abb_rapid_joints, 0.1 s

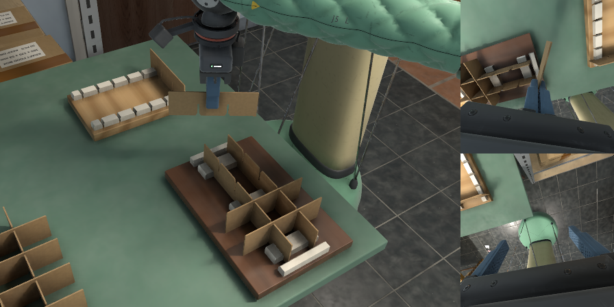R joints 61 42 -80 144 -110 101 -82, 420 -81 239, 0 0 -100, 0 -100 0, 110. L joints 25 69 -42 128 65 -90 23, 542 377 151, 0 0 -100, -45 -89 0, 1. Torso joints 815. Camera 887 974 696, -39 -60 -70, -87 50 6
T_ROB_R: MoveAbsJ [61.4,41.7,-79.9,144.0,-110.5,101.3,-81.7], vmax, fine, tool0;
T_ROB_R: g_MoveTo 110.0;
T_ROB_L: MoveAbsJ [25.0,68.6,-42.1,128.2,65.1,-90.0,23.5], vmax, fine, tool0;
T_ROB_L: g_MoveTo 1.2;
Set_torso [814.6];

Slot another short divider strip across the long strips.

T_ROB_R: MoveAbsJ [61.5,41.7,-79.7,144.1,-110.2,101.4,-81.6], vmax, fine, tool0;
T_ROB_L: MoveAbsJ [21.6,71.7,-38.7,127.4,66.6,-87.7,28.9], vmax, fine, tool0;
T_ROB_L: g_MoveTo 0.2;
Set_torso [812.8];
